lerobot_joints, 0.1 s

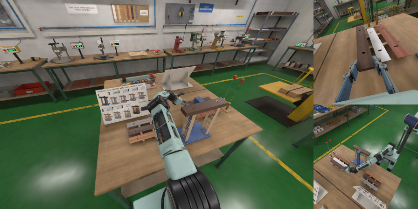R joints 3 82 -43 48 -17 46 -86, 663 -443 68, 0 -82 -58, -100 0 0, 49. Torso joints 429. Base. Head -20 39. Camera 1 106 716, 73 -26 -63, -33 -94 0
{"j1.pos": 2.8, "j2.pos": 82.2, "j3.pos": -42.5, "j4.pos": 47.8, "j5.pos": -17.0, "j6.pos": 45.6, "j7.pos": -85.6, "grip.pos": 35, "t1.pos": 428.6, "forward.pos": 0.0, "left.pos": 0.0, "turn_left.pos": 0.0, "pan.pos": -19.5, "tilt.pos": 39.0}

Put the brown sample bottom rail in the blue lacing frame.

{"j1.pos": -4.4, "j2.pos": 78.9, "j3.pos": -43.5, "j4.pos": 58.0, "j5.pos": -17.8, "j6.pos": 43.8, "j7.pos": -81.5, "grip.pos": 28, "t1.pos": 428.8, "forward.pos": -0.2, "left.pos": -0.1, "turn_left.pos": 0.0, "pan.pos": -19.5, "tilt.pos": 39.0}
